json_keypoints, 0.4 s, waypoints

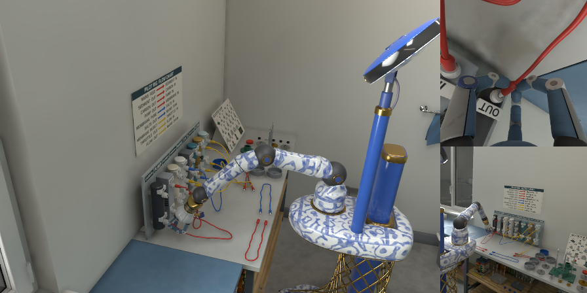R 742 226 63, 54 -1 -84, -13 99 -9, 8, tips 0 -15 133, 7 8 131, -5 8 131. Base. Camera 175 1535 1158, 23 -87 -43, -96 -27 2
{"arm": {"points": [677.2, 226.6, 164.7, 743.5, 211.9, 64.8, 739.8, 239.3, 62.2], "thumb": [0.0, -15.5, 132.6], "index": [7.0, 8.1, 130.9], "middle": [-4.8, 8.2, 131.1]}, "base": [0.0, 0.0, 0.000]}

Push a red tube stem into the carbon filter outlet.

{"arm": {"points": [689.5, 228.0, 183.0, 752.6, 207.5, 81.1, 749.5, 246.2, 78.9], "thumb": [0.0, 10.5, 111.7], "index": [-18.7, -11.0, 100.0], "middle": [18.5, -10.9, 100.2]}, "base": [-0.1, 0.0, 0.000]}
